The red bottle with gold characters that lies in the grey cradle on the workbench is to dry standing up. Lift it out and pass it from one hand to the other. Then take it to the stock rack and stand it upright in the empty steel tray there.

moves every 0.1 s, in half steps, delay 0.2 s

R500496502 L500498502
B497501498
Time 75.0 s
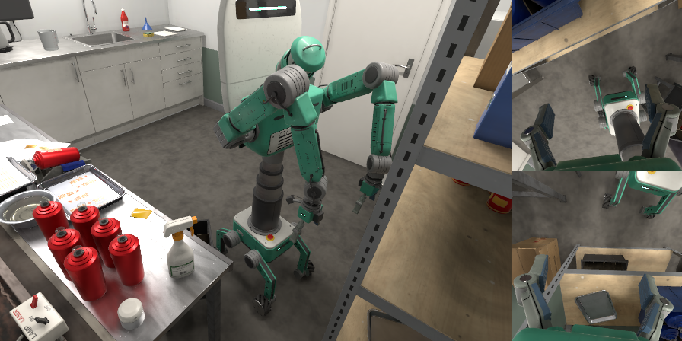C535 R556701442500600500574500568116e523569457 L627705489500600500426500432116e623581538

B491505492
B481509484
B472514475
B463519468
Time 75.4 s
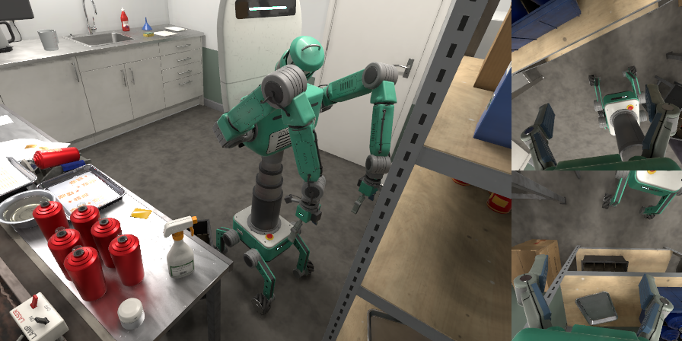C535 R554701444500600501575500566116e521569458 L625705489500600501425500434116e622581539

B456523461
B449527455
B445529451
B441531448
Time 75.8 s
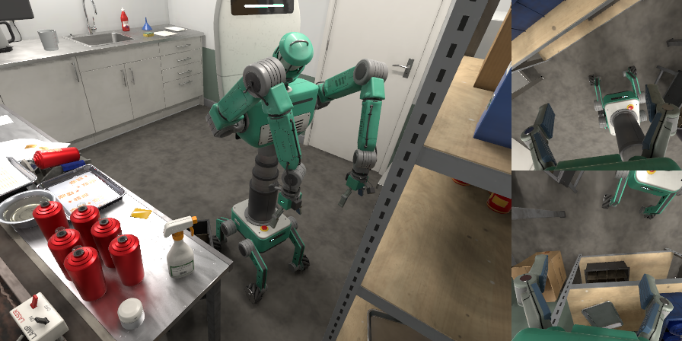C535 R538701461500600500581500558116e508569476 L613705499500600500419500442116e617581547

B439532446
B439533446
B440532447
B442530449
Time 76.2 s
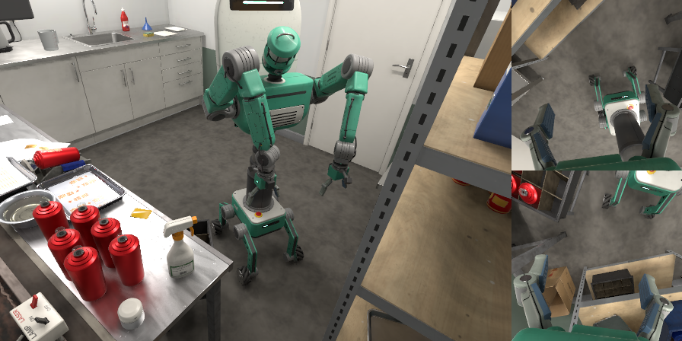C535 R516700489500600500589500545116e490569508 L597705515500600500411500455116e608581561

B446528452
B451525457
B458522463
B466517470
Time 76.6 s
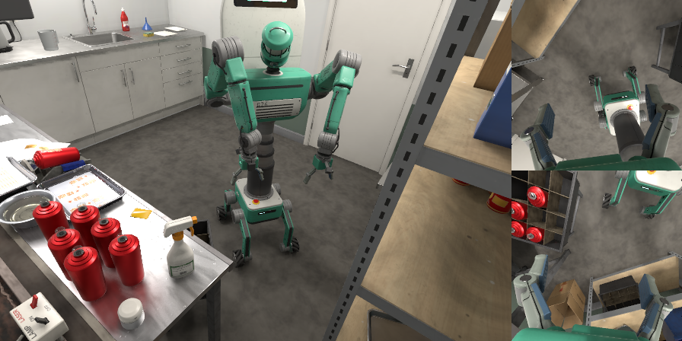C535 R500700518500600500595500532116e477569541 L584705532500600500405500468116e601581576

B475513477
L500498500 B484508486
B493503494
B499497496
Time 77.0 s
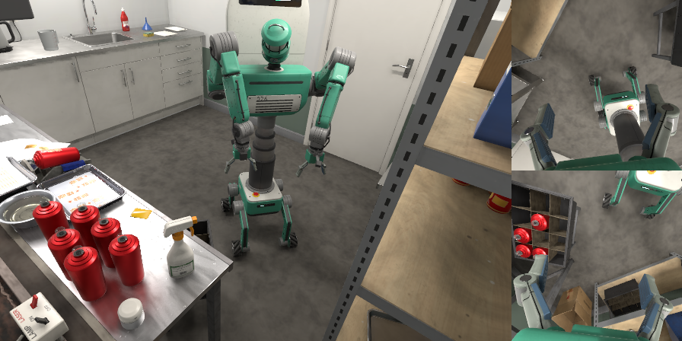C535 R493700536500600500597500524116e471569563 L578705542500600500403500476116e598581586

B501490493
B501483488
B500476482
B499470476
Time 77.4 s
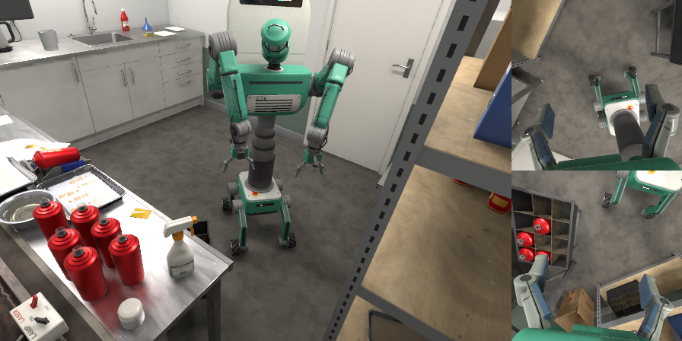C535 R490700536500600500598500522116e468569565 L574706541499600500402500478116e595581586

B498463471
B498457466
B498452461
B498447456
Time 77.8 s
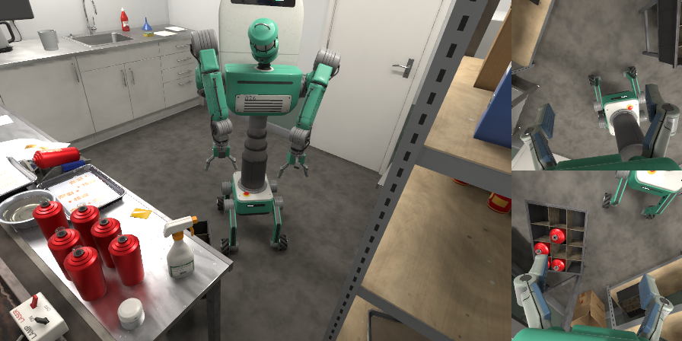C535 R467700537500600500599500514116e450569567 L552705536500600500401500486116e578581580

B497442453
B496438450
B496434447
B496432444
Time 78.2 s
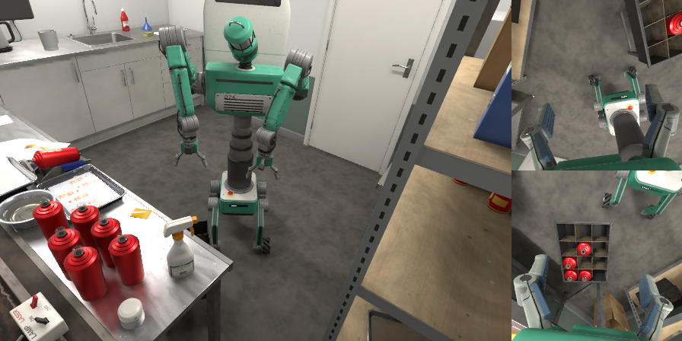C535 R430701542500600500600500501116e418569574 L514705530500600500400500499116e547581570

B496429442
B495427441
B495426441
B495426440
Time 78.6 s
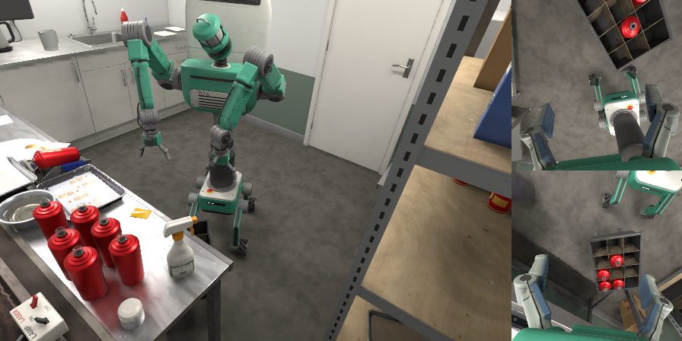C535 R384701555500600500599500485116e379569588 L465705529500600500401500515116e506581564

B495426440
B495427441
B496429442
B496431444
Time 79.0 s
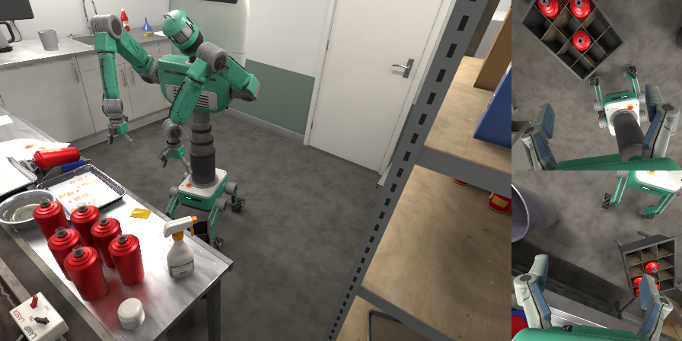C535 R338701578500600500595500467116e339569611 L413705538500600500405500533116e460581564

B496434447
B496437449
B497441452
B497446456
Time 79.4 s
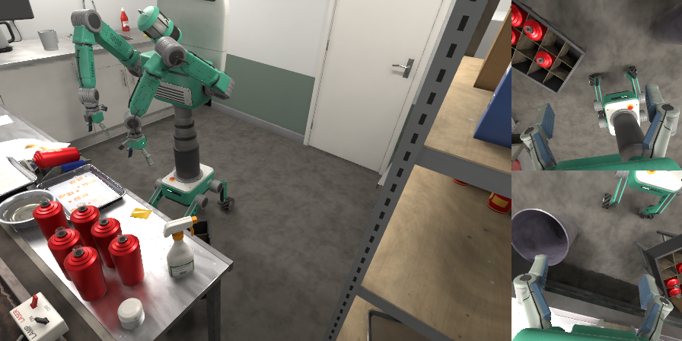C535 R300701606501600500588499452116e306569639 L367705554501600500412501548116e417581573

B498451460
B498457465
B499462470
B499469475
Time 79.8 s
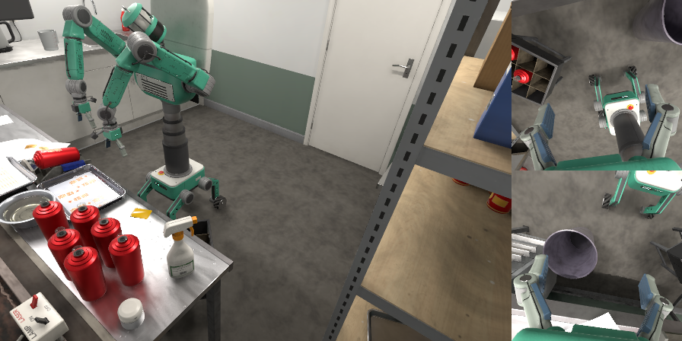C535 R274701631501600500581499442116e284569664 L334705572501600500419501558116e385581584

B499475480
B499482485
B500489491
hold
